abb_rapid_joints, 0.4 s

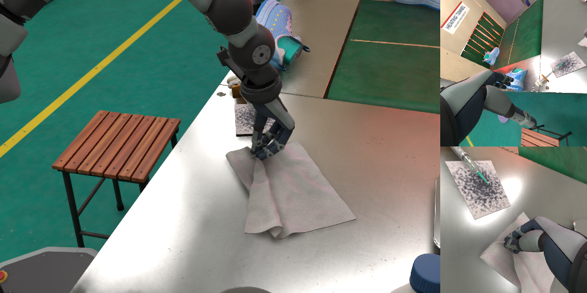R joints 130 -7 -35 104 -33 -16 6, 475 -316 21, -41 6 -91, 90 -13 -42, 0, tips 13 36 106, 18 44 106, 3 40 106, -10 38 102. L joints 160 -5 60 105 51 -23 20, 434 -49 235, 0 0 -100, -100 0 0, 81, tips 13 10 103, 18 -89 104, 3 -89 105, -11 -90 102. Torso joints 630. Camera 130 -946 543, 32 75 -58, 90 -43 -5
T_ROB_R: MoveAbsJ [129.9,-6.9,-34.6,103.9,-32.9,-16.1,6.2], vmax, fine, tool0;
T_ROB_R: g_MoveTo 0.0;
T_ROB_R: Set_thumb [13.3,35.9,105.5];
T_ROB_R: Set_index [18.4,44.3,106.0];
T_ROB_R: Set_middle [3.3,40.1,106.1];
T_ROB_R: Set_ring [-10.3,37.7,101.7];
T_ROB_L: MoveAbsJ [159.6,-4.8,60.3,105.2,50.7,-23.4,19.5], vmax, fine, tool0;
T_ROB_L: g_MoveTo 80.6;
T_ROB_L: Set_thumb [12.6,10.3,103.3];
T_ROB_L: Set_index [17.8,-89.0,104.3];
T_ROB_L: Set_middle [3.4,-89.5,105.3];
T_ROB_L: Set_ring [-10.6,-90.1,102.1];
Set_torso [630.2];

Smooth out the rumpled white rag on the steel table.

T_ROB_R: MoveAbsJ [129.8,-7.1,-34.5,103.6,-32.7,-16.6,6.4], vmax, fine, tool0;
T_ROB_R: g_MoveTo 17.4;
T_ROB_R: Set_thumb [12.4,23.2,104.4];
T_ROB_R: Set_index [17.4,57.3,106.3];
T_ROB_R: Set_middle [3.5,54.1,105.8];
T_ROB_R: Set_ring [-10.2,52.6,102.4];
